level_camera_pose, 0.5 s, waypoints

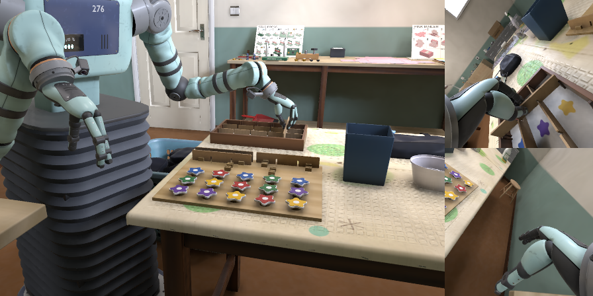R -218 193 545, 0 100 0, 77 0 -64, 81, tips 13 -10 103, 18 89 104, 3 89 105. L 209 312 1130, 11 99 1, -96 10 26, 0, tips 13 -35 104, 18 -44 105, 4 -45 104. Base. Camera 364, 0 32 95, 100 0 0
R445548386500600500577500436081t500500500i500500500m500500500 L552578532511599501404510526000t500500500i500500500m500500500 B500500500

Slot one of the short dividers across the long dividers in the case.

L552579532510599500404510525000t503480491i499511495m500509495
